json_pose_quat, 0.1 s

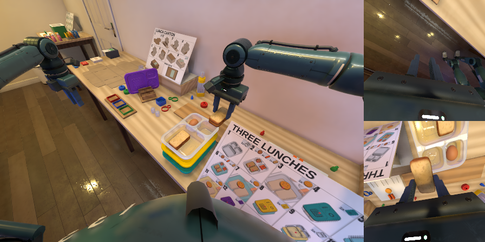R 509 -103 243, 0 -1 -100, 63 77 0, 45. L 529 492 231, -1 0 -100, -33 -94 1, 25. Base. Head 6 45. Camera 110 8 577, 71 7 -70, 10 -100 0
{"right": {"position": [0.509, -0.103, 0.243], "rotation": [0.002, 0.337, 0.942, -0.002], "gripper": 0.045}, "left": {"position": [0.529, 0.492, 0.231], "rotation": [0.003, 0.986, -0.168, -0.003], "gripper": 0.025}, "base": [0.000, 0.000, 0.000], "head": [0.099, 0.778]}

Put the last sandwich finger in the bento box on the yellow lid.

{"right": {"position": [0.476, -0.055, 0.255], "rotation": [-0.001, 0.330, 0.944, -0.003], "gripper": 0.041}, "left": {"position": [0.535, 0.521, 0.221], "rotation": [-0.003, 0.987, -0.160, -0.001]}}
